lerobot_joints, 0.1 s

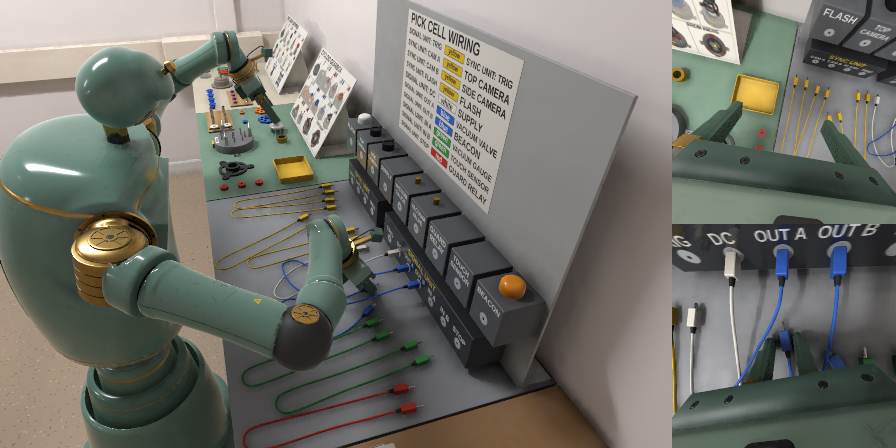R joints 93 40 -93 112 75 -82 88, 567 -132 19, 48 13 -87, 25 -97 0, 26. L joints 97 84 -50 126 128 -117 80, 454 382 255, 50 0 -87, 0 -100 0, 110. Torso joints 227. Camera 281 -844 742, 23 78 -58, 96 -29 0
{"right_j1.pos": 92.6, "right_j2.pos": 40.4, "right_j3.pos": -93.4, "right_j4.pos": 112.1, "right_j5.pos": 75.1, "right_j6.pos": -81.5, "right_j7.pos": 88.2, "right_grip.pos": 24, "left_j1.pos": 96.7, "left_j2.pos": 83.7, "left_j3.pos": -50.2, "left_j4.pos": 126.4, "left_j5.pos": 128.4, "left_j6.pos": -116.8, "left_j7.pos": 80.3, "left_grip.pos": 100, "t1.pos": 227.2}

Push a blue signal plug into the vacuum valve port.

{"right_j1.pos": 92.6, "right_j2.pos": 40.6, "right_j3.pos": -93.4, "right_j4.pos": 112.2, "right_j5.pos": 75.0, "right_j6.pos": -81.5, "right_j7.pos": 88.3, "right_grip.pos": 0, "left_j1.pos": 96.7, "left_j2.pos": 83.7, "left_j3.pos": -50.2, "left_j4.pos": 126.4, "left_j5.pos": 128.4, "left_j6.pos": -116.8, "left_j7.pos": 80.3, "left_grip.pos": 100, "t1.pos": 227.2}
